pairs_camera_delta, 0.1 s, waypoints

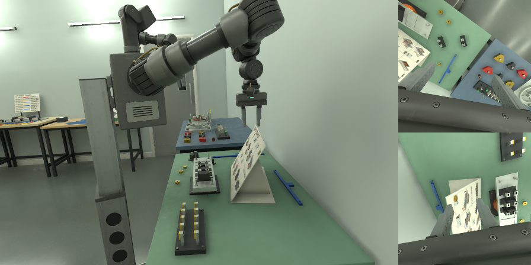R 208 -36 919, 7 97 23, -100 6 1, 44. L -118 -312 1527, 16 97 19, -33 -13 94, 110. Base. Camera 552, -6 -97 -23

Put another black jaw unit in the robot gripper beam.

R: position x=+0 y=-1 z=+0 rotation rx=-0.1 ry=-0.8 rz=+0.1 | L: position x=-11 y=+4 z=+13 rotation rx=+0.5 ry=-0.3 rz=+0.8 | base forward=+0 left=+0 turn_left=+0.0
